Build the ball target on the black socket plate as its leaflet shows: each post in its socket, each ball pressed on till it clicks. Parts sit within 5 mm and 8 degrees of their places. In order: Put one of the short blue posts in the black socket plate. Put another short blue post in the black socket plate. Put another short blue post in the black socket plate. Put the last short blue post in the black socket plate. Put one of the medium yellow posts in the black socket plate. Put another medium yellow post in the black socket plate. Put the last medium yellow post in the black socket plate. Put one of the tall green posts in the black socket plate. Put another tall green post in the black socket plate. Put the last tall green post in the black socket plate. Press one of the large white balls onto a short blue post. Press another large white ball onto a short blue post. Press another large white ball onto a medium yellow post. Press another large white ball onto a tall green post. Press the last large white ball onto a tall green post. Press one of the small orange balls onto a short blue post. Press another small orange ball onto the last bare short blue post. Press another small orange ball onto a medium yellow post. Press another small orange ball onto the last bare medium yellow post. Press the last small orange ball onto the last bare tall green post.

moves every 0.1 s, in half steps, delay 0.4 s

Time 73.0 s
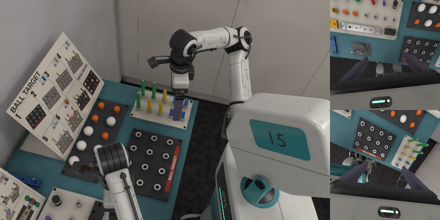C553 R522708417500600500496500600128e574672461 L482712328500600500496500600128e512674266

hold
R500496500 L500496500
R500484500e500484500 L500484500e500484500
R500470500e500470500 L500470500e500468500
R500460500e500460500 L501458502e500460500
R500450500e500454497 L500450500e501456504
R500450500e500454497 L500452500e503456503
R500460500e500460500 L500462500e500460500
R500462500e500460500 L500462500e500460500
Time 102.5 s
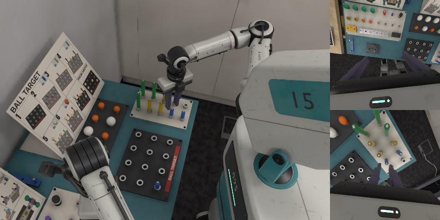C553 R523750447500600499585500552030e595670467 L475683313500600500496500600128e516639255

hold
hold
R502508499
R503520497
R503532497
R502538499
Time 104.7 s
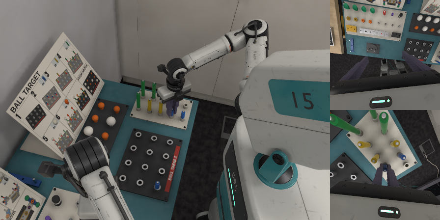C553 R524763447500600500586500551015e591670468 L475683313500600500496500600128e516639255

R498468491
R494458479
R481456454
R471466431
R464476414
R462484405
R461490400
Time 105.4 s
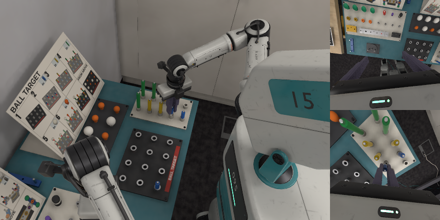C553 R523755444500600500586500551015e591670468 L475683313500600500496500600128e516639255

R460494399
R458496400
R460500402e389532471
R461502403e395526461
R463504409e401522454
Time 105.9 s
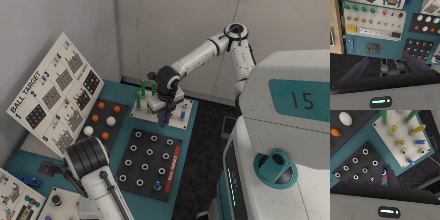C553 R514750422500600501586499551015e571677469 L475683313500600500496500600128e516639255

R469510420
R473512434
R481514454
R491520476
R498520491
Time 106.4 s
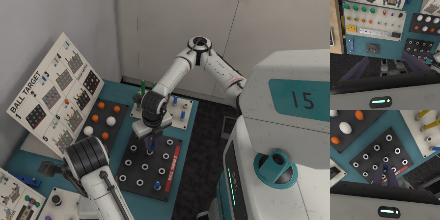C553 R503750395501600501586499551015e540686459 L475683313500600500496500600128e516639255

R500514497
R500506500
hold
hold
R501502502
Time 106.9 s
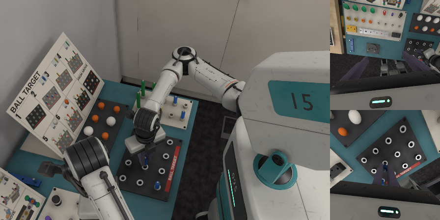C553 R498755384500600500586500551015e530691452 L475683313500600500496500600128e516639255

R500506503
R500510503
R498510501
R498510501
R500510500
R501510502
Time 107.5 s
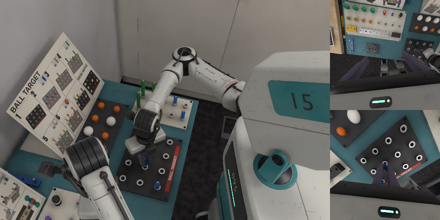C553 R498756385500600500586500552015e530691452 L475683313500600500496500600128e516639255

R500510500
R500510500
R500510500
R500510500
R500510500
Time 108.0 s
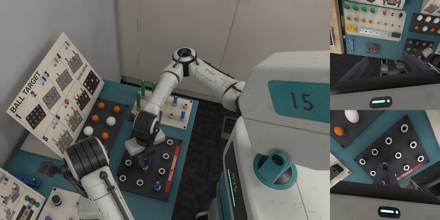C553 R498759385500600500586500552015e531692452 L475683313500600500496500600128e516639255

R500510500
R500510500
R500506500
R500506500
hold
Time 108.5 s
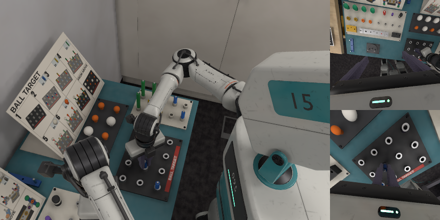C553 R498762385500600500586500551015e531693452 L475683313500600500496500600128e516639255

hold
R500500500
hold
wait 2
R500500500500500500515
hold
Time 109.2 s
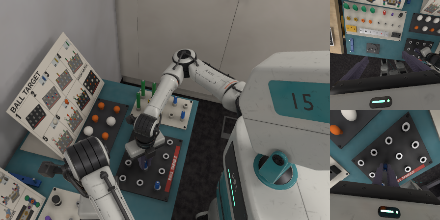C553 R498763385500600500586500552015e531693452 L475683313500600500496500600128e516639255

hold
hold
hold
hold
R500496500
R500488500
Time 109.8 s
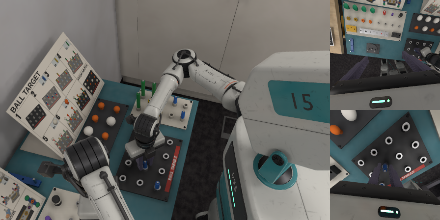C553 R498763385500600500586500552030e531693452 L475683313500600500496500600128e516639255

R498474501
R500454503
R507442515
R517442543
R526452571
R533466589
R536476596
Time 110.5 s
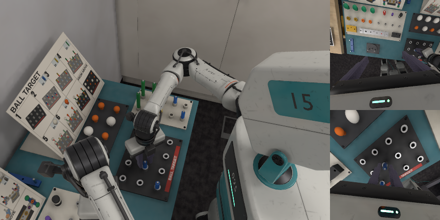C553 R498756385500600500586500552030e531691453 L475683313500600500496500600128e516639255

R536484599
R536490599
R537494601
R537496601
R537498601
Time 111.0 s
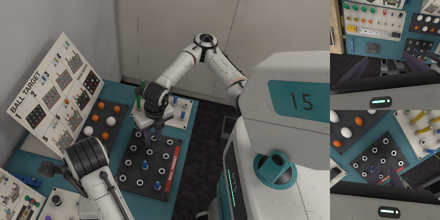C553 R505745405500600500586500552030e551683465 L475683313500600500496500600128e516639255

R536502599e594480496
R537506601
R536510599
R535514592
R529518581
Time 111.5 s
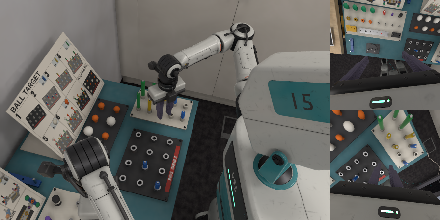C553 R516743432500600500586500552030e582674469 L475683313500600500496500600128e516639255

R524522565
R516524546
R509526524
R503522507
R500514503
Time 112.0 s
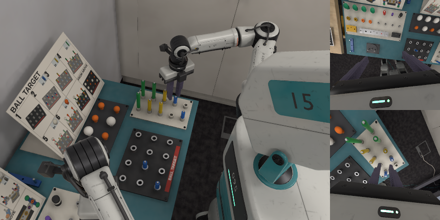C553 R526747460500600499586500551030e601669465 L475683313500600500496500600128e516639255

R500508500
hold
hold
R499508498
R500520497
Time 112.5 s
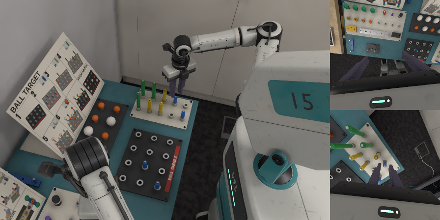C553 R528752464500600500586500551030e601669465 L475683313500600500496500600128e516639255

R500532497
R500536500e493506503
R500534500e497510503
R500528500
R500518500
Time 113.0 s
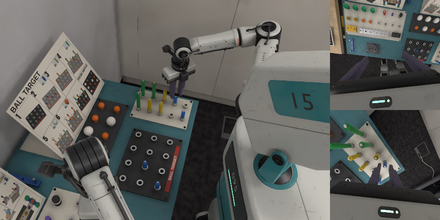C553 R528755464500600500586500551030e601669465 L475683313500600500496500600128e516639255

R500508500
R500504500
hold
hold
hold
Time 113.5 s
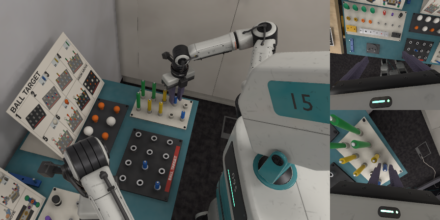C553 R528763464500600500586500551030e599670466 L475683313500600500496500600128e516639255

R500500500500500500471
hold
hold
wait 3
R500494500
R500482500
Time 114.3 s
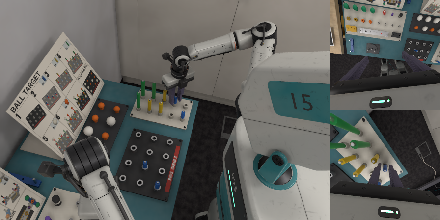C553 R528763464500600500586500551015e599670466 L475683313500600500496500600128e516639255

R499466498
R497450497
R490436488
R480428475
R468432457
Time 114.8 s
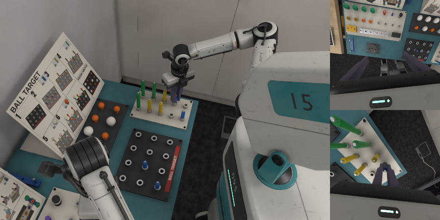C553 R528761464500600500586500551015e599670466 L475683313500600500496500600128e516639255

R458444439
R453458422
R454474414
R462486408
R471496403
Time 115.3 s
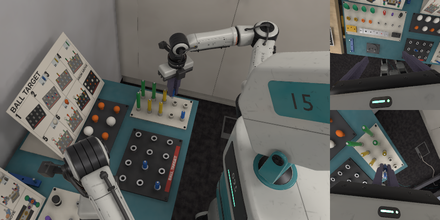C553 R521741455500600500586500551015e595671467 L475683313500600500496500600128e516639255

R480504401
R488512402
R498520402
R509526403e434518491
R519532408e440516489
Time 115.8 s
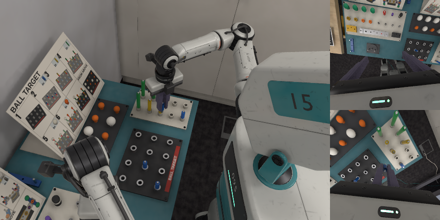C553 R512738429500600501586499552015e574676469 L475683313500600500496500600128e516639255

R525538419e447518488
R527540435
R524538453
R517536471497498500500
R507530487
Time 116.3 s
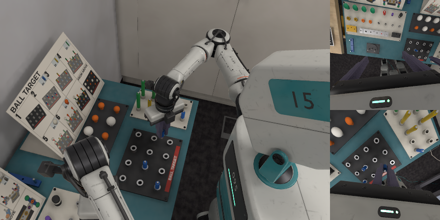C553 R514745406500600501586499552015e559681467 L475683313500600500496500600128e516638255

R503522497
R500512500
R500506500
hold
hold
